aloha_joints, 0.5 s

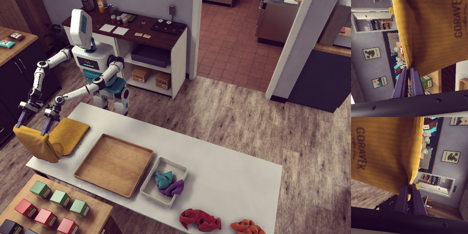R joints 98 9 -102 44 49 -37 -29, 857 -116 365, 93 2 -38, 38 1 93, 8. L joints 97 6 -98 43 43 -43 -25, 850 94 366, 93 2 -37, -37 -1 -93, 8. Torso joints 402. Base. Camera 1432 1295 1721, -59 -23 -77, -36 93 -1
[1.689, 0.098, -1.715, 0.748, 0.750, -0.753, -0.434, 0.06, 1.713, 0.160, -1.783, 0.762, 0.856, -0.650, -0.501, 0.06, 0.402, 0.000, 0.000, 0.000]

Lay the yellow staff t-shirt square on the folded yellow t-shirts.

[1.647, 0.113, -1.767, 0.792, 0.673, -0.733, -0.318, 0.04, 1.682, 0.178, -1.855, 0.819, 0.763, -0.624, -0.349, 0.04, 0.404, 0.000, 0.000, 0.000]
